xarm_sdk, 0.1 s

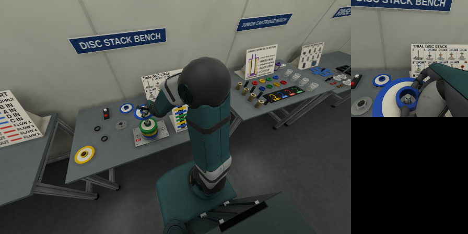R 547 172 276, 25 56 -79, 91 -40 0, 25, tips 16 20 107, 16 74 107, 6 45 63. Base. Camera 11 147 850, 58 -21 -79, -34 -94 0
arm.set_servo_cartesian([547.3, 171.7, 276.4, 179.9, -38.1, 66.3])
arm.set_gripper_position(220)
arm.move_thumb(16.3, 19.7, 107.2)
arm.move_index(16.4, 74.2, 107.4)
arm.move_middle(6.4, 45.1, 62.7)
base.move(0.0, 0.0, 0.0)

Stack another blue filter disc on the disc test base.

arm.set_servo_cartesian([546.4, 172.2, 257.3, 179.9, -38.1, 66.3])
arm.set_gripper_position(86)
arm.move_thumb(17.3, 30.7, 103.2)
arm.move_index(18.4, 63.2, 103.5)
arm.move_middle(6.4, 45.1, 62.1)
